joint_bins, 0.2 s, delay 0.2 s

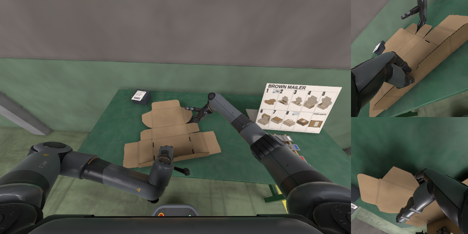R joints 44 29 -36 58 92 -69 105, 665 -81 77, 6 99 -13, -1 -13 -99, 96, tips 17 -13 122, 29 106 123, 6 107 125, -18 106 121. L joints 44 46 -99 131 -2 -90 110, 366 32 61, 5 0 -100, -100 -3 -5, 0, tips 17 -40 124, 24 -54 125, 6 -53 124, -13 -51 120. Torso joints 764. Base. Head 0 49. Camera 128 0 666, 66 0 -75, 0 -100 0

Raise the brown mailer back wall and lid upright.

152 112 130 78 133 116 98 255 128 128 128 128 128 128 128 128 128 128 128 128 128 128 128 128 128 128 128 0 128 128 128 128 128 128 128 128 128 128 128 128 128 128 128 128 128 128
